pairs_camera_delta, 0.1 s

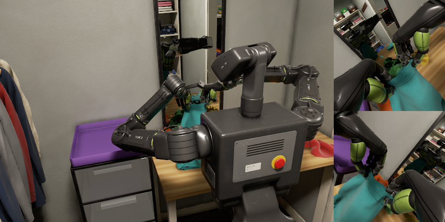R 184 -31 1218, -21 86 47, -67 -47 57, 1, tips 15 40 123, 21 56 125, 4 57 125, -13 53 122, -27 55 109. L 103 -17 1197, 23 78 58, -11 62 -78, 1, tips 15 -41 123, 21 -57 125, 4 -57 125, -12 -53 122, -27 -56 109. Base. Camera 1580, -6 -92 -40

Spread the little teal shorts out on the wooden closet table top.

R: position x=+16 y=-17 z=-7 rotation rx=+0.4 ry=-2.3 rz=+0.0 grip=-1 thumb thumb_x=+0 thumb_y=+4 thumb_z=-1 index index_x=+0 index_y=-2 index_z=-1 middle middle_x=+0 middle_y=-2 middle_z=+0 ring ring_x=+0 ring_y=-2 ring_z=+0 little little_x=+0 little_y=-1 little_z=+0 | L: position x=+18 y=-17 z=-8 rotation rx=+0.9 ry=-1.6 rz=-1.0 grip=-1 thumb thumb_x=+1 thumb_y=-4 thumb_z=-1 index index_x=+0 index_y=+4 index_z=-1 middle middle_x=+0 middle_y=+1 middle_z=+0 ring ring_x=+0 ring_y=+0 ring_z=+0 little little_x=+0 little_y=+1 little_z=+0 | base forward=+0 left=+0 turn_left=+0.0
